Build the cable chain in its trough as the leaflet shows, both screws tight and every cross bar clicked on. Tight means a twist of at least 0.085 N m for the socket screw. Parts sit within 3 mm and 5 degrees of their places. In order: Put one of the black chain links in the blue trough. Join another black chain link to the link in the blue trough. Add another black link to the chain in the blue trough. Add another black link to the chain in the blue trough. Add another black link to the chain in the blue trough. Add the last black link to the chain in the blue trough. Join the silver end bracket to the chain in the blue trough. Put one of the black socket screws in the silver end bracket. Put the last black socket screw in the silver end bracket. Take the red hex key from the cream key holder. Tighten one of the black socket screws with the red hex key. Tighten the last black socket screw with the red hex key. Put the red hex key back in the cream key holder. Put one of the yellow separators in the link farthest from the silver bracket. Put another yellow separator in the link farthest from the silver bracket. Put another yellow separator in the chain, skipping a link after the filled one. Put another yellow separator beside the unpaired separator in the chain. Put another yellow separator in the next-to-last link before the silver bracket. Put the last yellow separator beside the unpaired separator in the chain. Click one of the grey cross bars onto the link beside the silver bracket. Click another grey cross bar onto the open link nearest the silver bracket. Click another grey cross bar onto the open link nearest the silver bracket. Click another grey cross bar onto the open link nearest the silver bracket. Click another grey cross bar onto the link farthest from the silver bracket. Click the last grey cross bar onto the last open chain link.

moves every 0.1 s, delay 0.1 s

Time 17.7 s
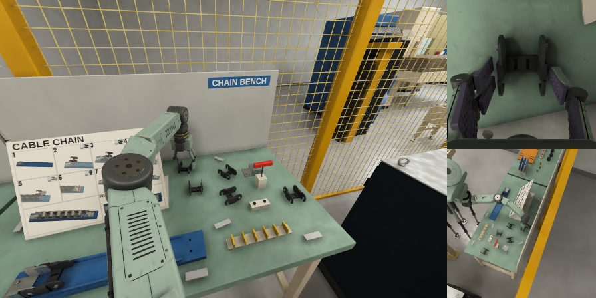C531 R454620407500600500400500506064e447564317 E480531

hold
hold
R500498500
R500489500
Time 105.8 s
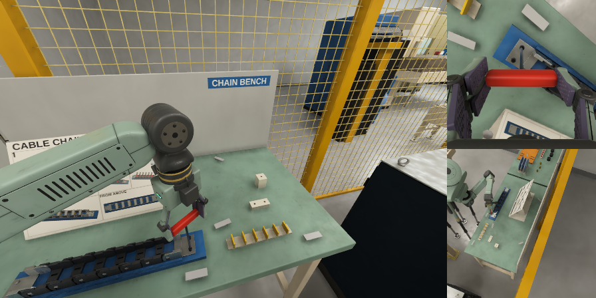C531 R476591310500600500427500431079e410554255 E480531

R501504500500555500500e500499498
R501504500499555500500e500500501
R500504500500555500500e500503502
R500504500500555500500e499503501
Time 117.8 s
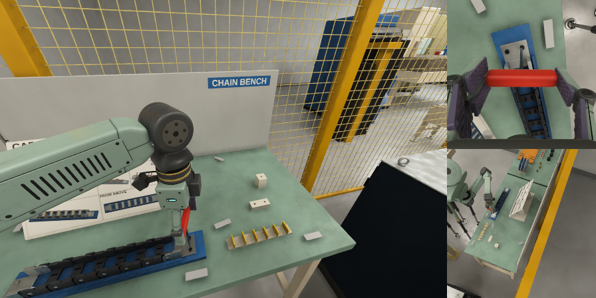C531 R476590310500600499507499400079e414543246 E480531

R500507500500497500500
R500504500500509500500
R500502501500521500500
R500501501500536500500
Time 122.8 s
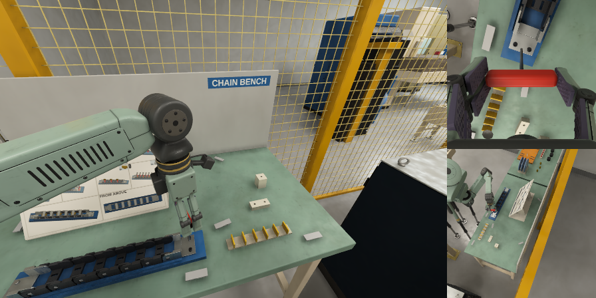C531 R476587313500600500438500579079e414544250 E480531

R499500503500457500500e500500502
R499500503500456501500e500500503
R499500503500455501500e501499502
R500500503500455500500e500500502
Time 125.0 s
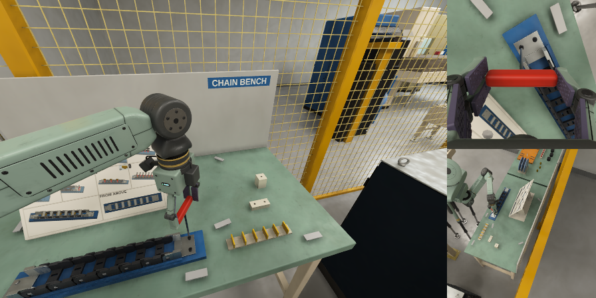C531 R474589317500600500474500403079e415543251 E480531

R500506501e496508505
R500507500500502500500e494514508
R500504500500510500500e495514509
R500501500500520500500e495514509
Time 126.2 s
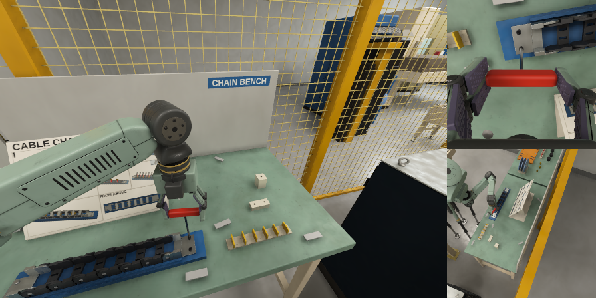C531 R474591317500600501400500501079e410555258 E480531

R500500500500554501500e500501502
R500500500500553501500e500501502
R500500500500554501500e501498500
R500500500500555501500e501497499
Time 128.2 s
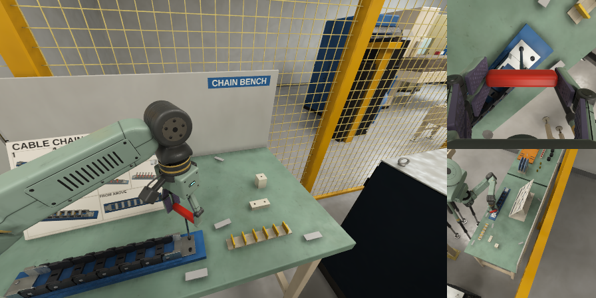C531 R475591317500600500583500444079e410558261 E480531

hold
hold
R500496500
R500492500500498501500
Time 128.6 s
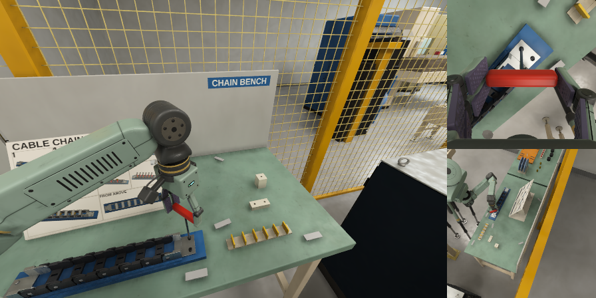C531 R474591317500600500583500444079e410559261 E480531

R500493500500486501500e503486493
R500498500500473500500e504480486
R500500500500459499500
R501500500501450499500e509471478
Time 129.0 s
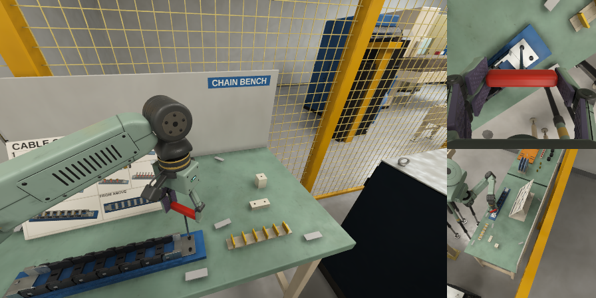C531 R474589317499600500593501463079e411553258 E480531

R501500500501445500500e507480485
R500499500500444500500e502495496
R500499500500445499500e499502500
R500500501500446499500e498504502
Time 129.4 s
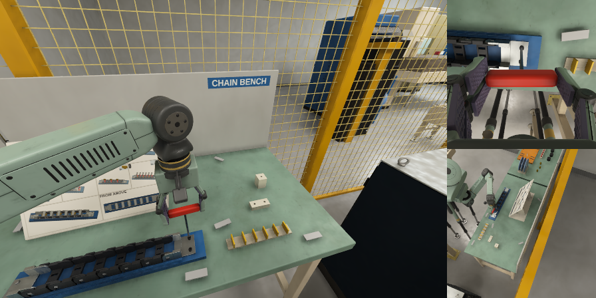C531 R475589317499600500587500550079e414545253 E480531

R500500500501446500500e500500500
R500500500500445500500e501497498
R500500500500444500500e501498499
R500500501500444500500e498503502
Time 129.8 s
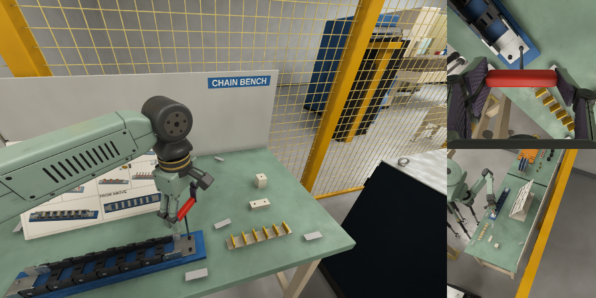C531 R475589317500600500533500594079e414545253 E480531

R500500501501446500500e499502502
R500500500500445500500e501497498
R500500500500444499500e501499499
R500499500500444499500e500500500
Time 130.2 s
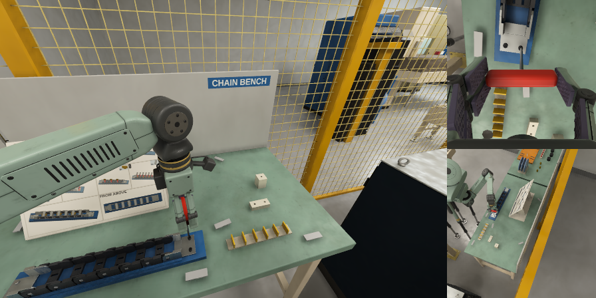C531 R475589317499600500452499588079e414545253 E480531

R499500500500445500500e499502501
R499500500500445500500e499503502
R500500500500445500500e499502501
R500500500500445500500e501497498
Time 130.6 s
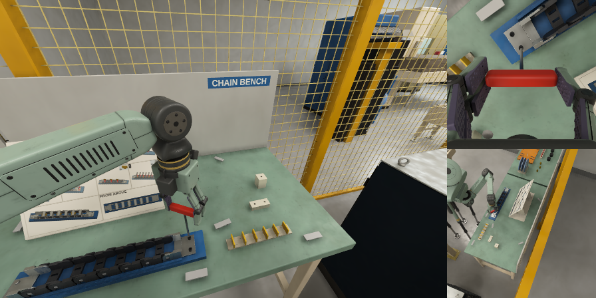C531 R474589317500600500403500523079e413545253 E480531

R500500500500445500500e501498499
R500500500500444500500e500500500
R500500500500445500500e499501500
R500500499500444500500e500500499
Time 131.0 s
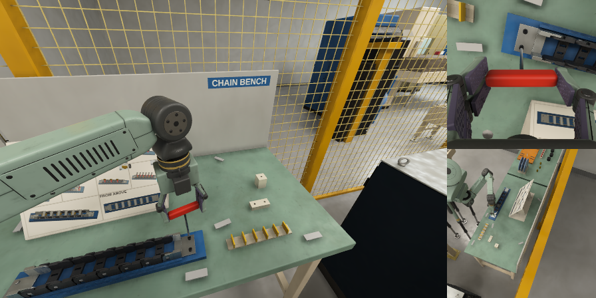C531 R474589318500600500417500444079e414545253 E480531

R500499499500445500500e499502501
R500500500500447500500e500499499
R500502500500459500500e500500499
R500503499500476500500e498505502
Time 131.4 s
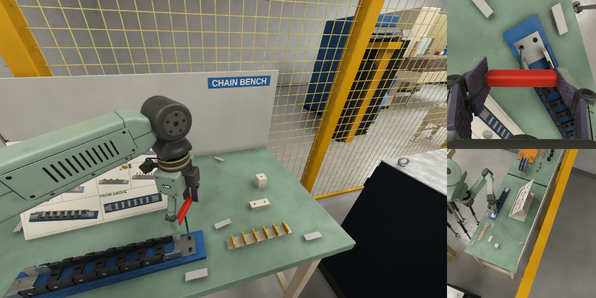C531 R474589317500600500486500401079e414545252 E480531

R500505500500488500500
R500506500500498500500
R500504500500509500500
R500501500500520500500
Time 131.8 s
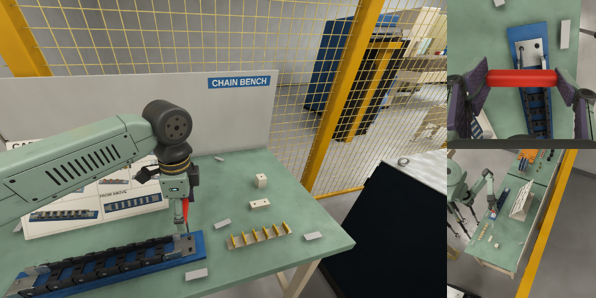C531 R474591317500600500508500400079e413546253 E480531

R500500501500535500500
R500500501500547500500e494522516
R500500500500552500500e496513508
R500500500500551500500e499502501
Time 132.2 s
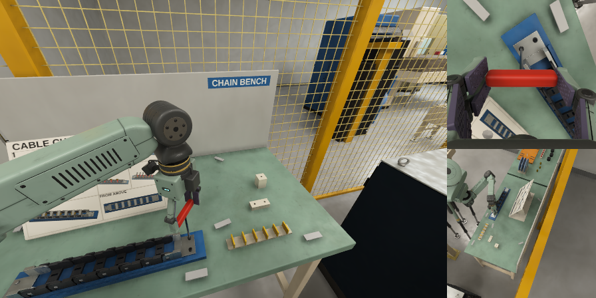C531 R474591317500600500459500409079e411553258 E480531

R500500500500552500500e498505502
R500500500500552500500e499504502
R500500500500553500500e500500500
R500500500500552500500e500501501
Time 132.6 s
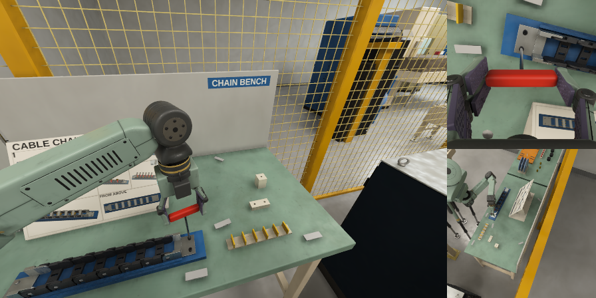C531 R474591317500600500407500463079e410555259 E480531

R500500500500552501500e500501501
R500500500500553501500e501497499
R500500500500553501500e501496498
R500500500500553501500e500499500
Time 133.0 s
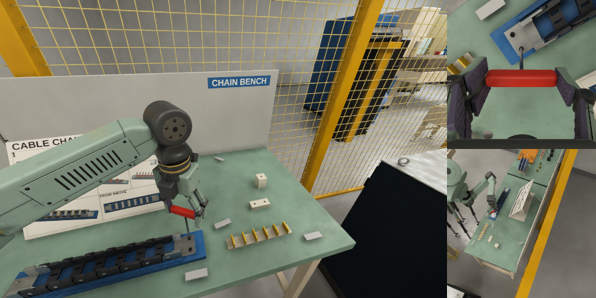C531 R475591317500600500413500549079e410555259 E480531

R500500500500552501500e500500501
R500500500500553501500e501497500
R500500500500552501500e501496498
R500500500500552501500e500499500
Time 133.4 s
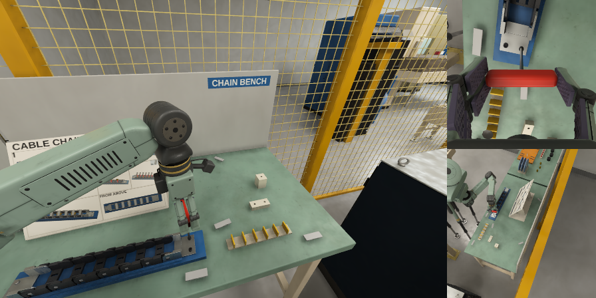C531 R475592317500600500465500594079e410555259 E480531

R500500500500553501500e500501501
R500500500500553501500e500498499
R500500500500553500500e501497498
R499500500500552500500e500500499
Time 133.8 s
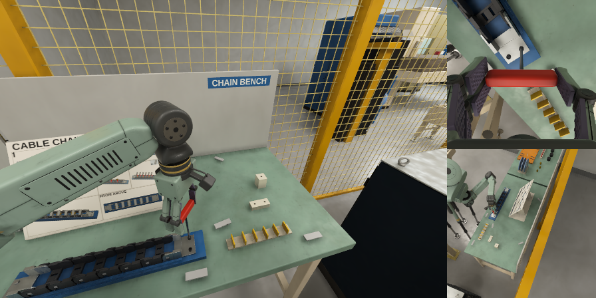C531 R475591317500600500542500591079e410555259 E480531

R500500500500553501500e499501500
R500500500500552501500e500498499
R500500500500552501500e500497498
R499500500500553500500e499504502
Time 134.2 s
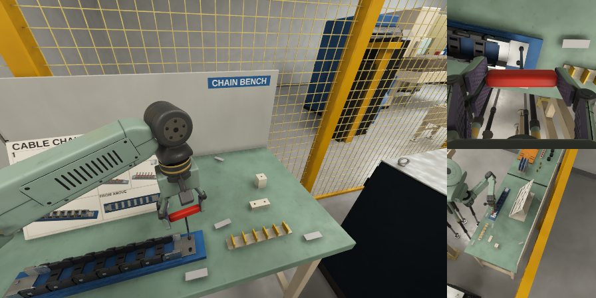C531 R475592317500600500594500535079e410555259 E480531

R499500500500552500500e499504502
R500500500500548501500e498507505
R500500500501531501500
hold
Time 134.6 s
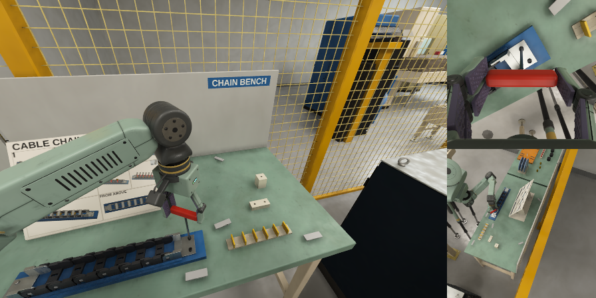C531 R475592317500600500591500460079e410557260 E480531

R499500500500502500500
hold
hold
R500496500
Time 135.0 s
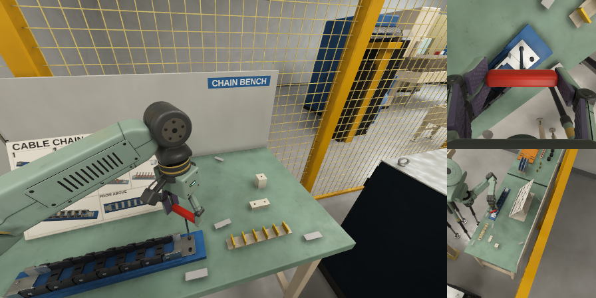C531 R474592317500600500587500450079e409559261 E480531

R500492500500497500500
R500493500500486500500
R500498500500473500500e504481487
R500500500500460500500
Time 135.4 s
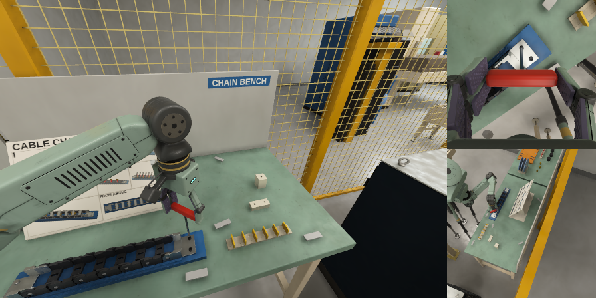C531 R474590317500600500591500458079e410556260 E480531

R501499500501450500500e510469478
R501499500501445499500e508479485
R500500500501444499500e503493494
R500500501500445499500e499502501
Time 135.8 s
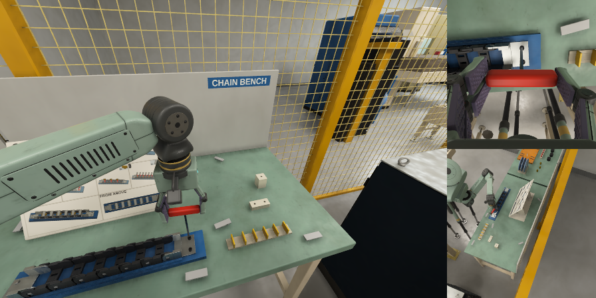C531 R475589317499600501596501527079e414545253 E480531

R500500501500446499500e500500501
R500500500500445500500e500500501
R500500500500445500500e500500501
R500500501500444500500e500501501
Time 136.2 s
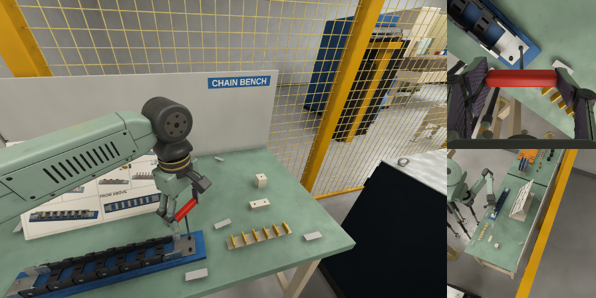C531 R475590317500600500546500589079e414545253 E480531

R500499501500446500500e500499500
R500500500500444500500e499502501
R500500500501445500500e500500499
R500500500501445500500e499501500
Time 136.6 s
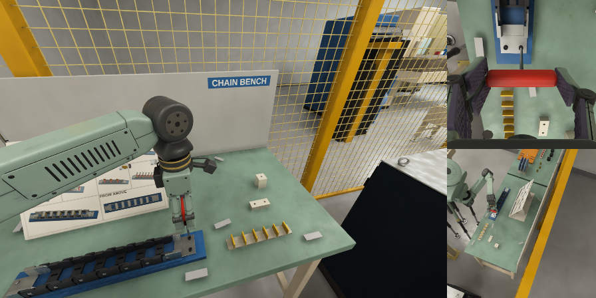C531 R475589317499600500455500590079e414545253 E480531

R500499500500444499500e499501500
R499500500500445499500e499502500
R499500500500444500500e500500500
R500500500500445500500e499502502
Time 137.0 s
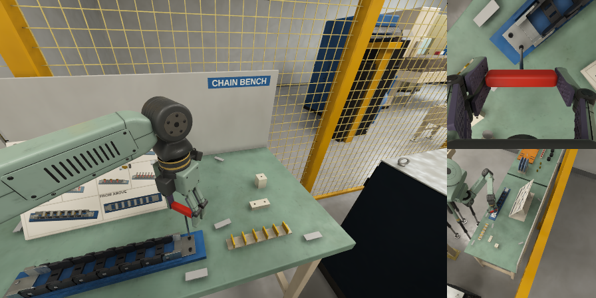C531 R474589317500600500404500527079e414545253 E480531

R500500500500444500500e500499500
R500500500500444500500e501497497
R500500500500445500500e500499498
R499500499500445500500e498504501
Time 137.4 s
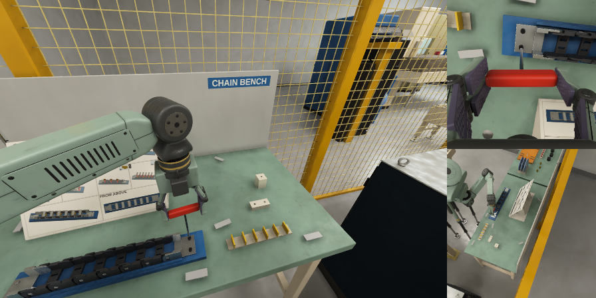C531 R474589318499600500410500456079e414545253 E480531

R499499499500445500500e499502500
R500500500500445500500e501497498
R501500500500448500500e501496497
R500502500500460500500e502494495
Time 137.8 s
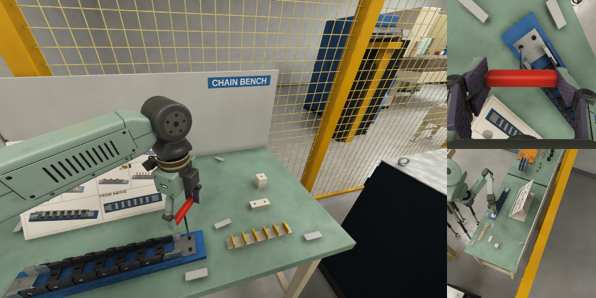C531 R474589317499600500483500401079e414544252 E480531

R500503500500476500500
R500505500500487500500
R500506500501498500500
R500504500501509500500
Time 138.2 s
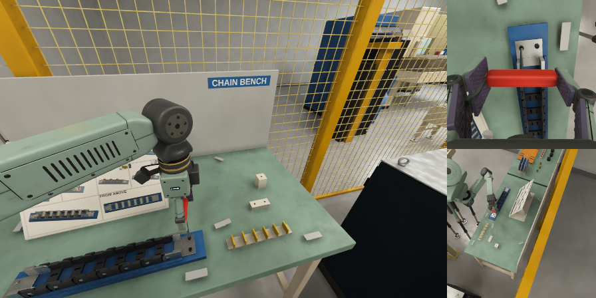C531 R474591317499600500515500401079e415542251 E480531

R500501500500520500500
R500501501500536500500e490524515
R500501501500547500500e491524516
R500501501500552500500
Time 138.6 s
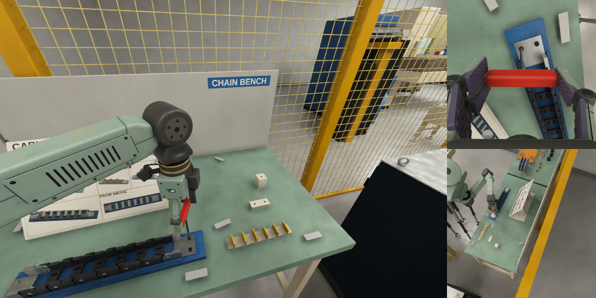C531 R474592317500600500476500403079e412550256 E480531

R500501500500553500500e495519512
R500501500500554500500e497511506
R500501500500554500500e499504502
R500501500500554500500e501499500
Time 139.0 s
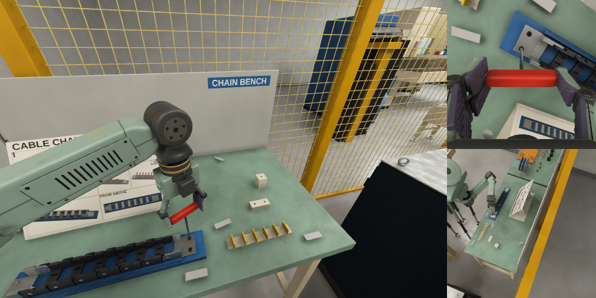C531 R474592317500600500419500441079e410555259 E480531

R500501500500553500500e502497499
R500501500500554500500e501500501
R500501500500553501500e500501502
R500501500500553501500e501498500
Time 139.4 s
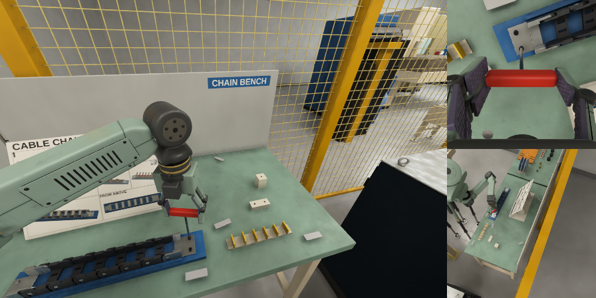C531 R474592318500600501402500518079e410555259 E480531

R500501500500553501500e501497499
R500501500500553501500e501499501
R500501500500552501500e500501501
R500501500500554501500e501498499
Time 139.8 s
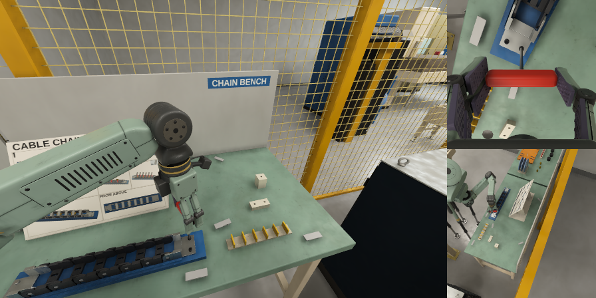C531 R475592317500600501444499583079e410555259 E480531

R500501500500553501500e501496498
R500501500500553501500e500499500
R499501500500553500500e499503501
R499501500500553500500e500500499
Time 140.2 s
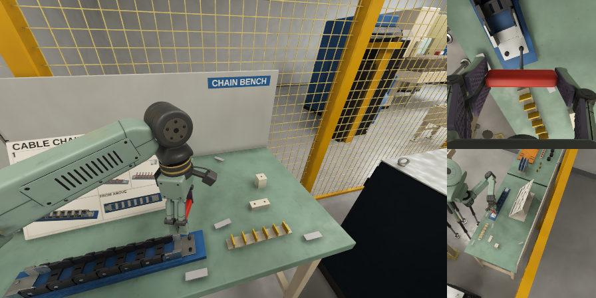C531 R475592317500600500521500598079e410555259 E480531

R500501500500553501500e501496498
R500501500501554501500e500500500
R500500500501553500500e499503500
R499500500500553500500e500499498
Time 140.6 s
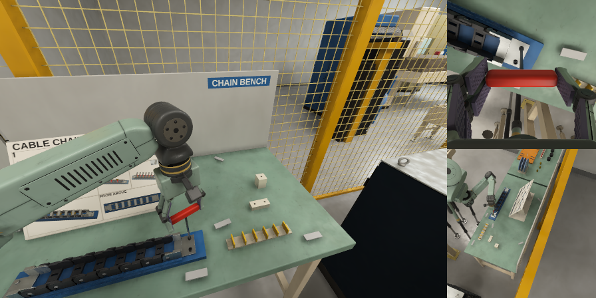C531 R475592317500600500585500552079e410555259 E480531

R500500500500553500500e501497498
R500500500500552500500e499505503
R500500500500550500500
R500500500500531500500
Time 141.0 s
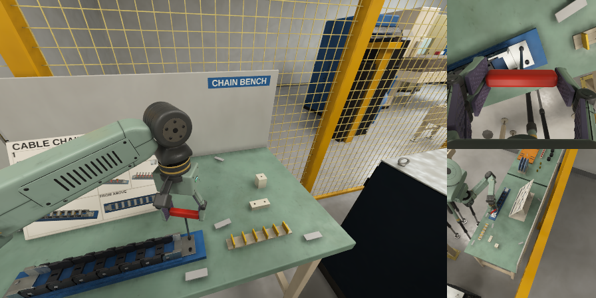C531 R474592317500600500594500466079e410558261 E480531

R500500500500510500500
hold
hold
R500496500
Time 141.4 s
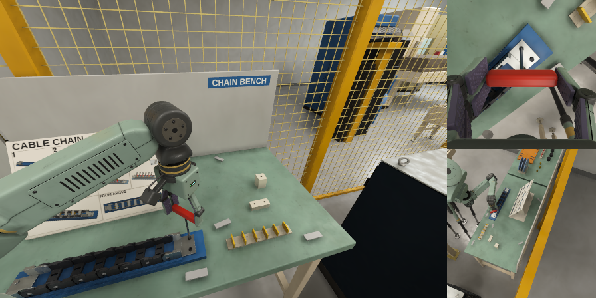C531 R474592317500600500587500450079e409560262 E480531

R500493500500498500500
R500493500500487500500e502486492
R500497500500473500500e504479486
R500499500500459500500
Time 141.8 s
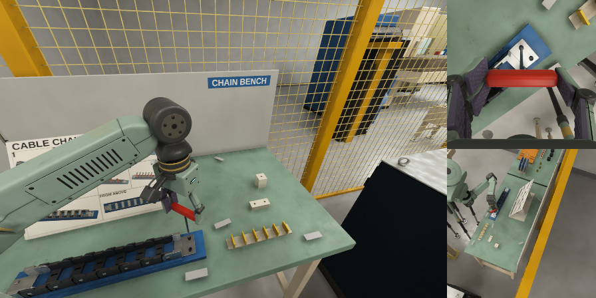C531 R474590317500600500593500462079e411555259 E480531

R501500500501449499500
R501500500501446499500e508476483
R500500500500446500500e505485490
R500500501500445500500e502495498
